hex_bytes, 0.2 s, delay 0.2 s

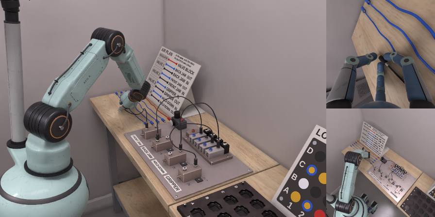R -230 744 1560, -47 64 62, 37 77 -52, 19, tips 0 -18 146, 15 9 147, -15 8 147. Camera 755, -1 44 90, 100 2 0

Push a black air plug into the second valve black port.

800800800800800800D8980080080080580E808800800800
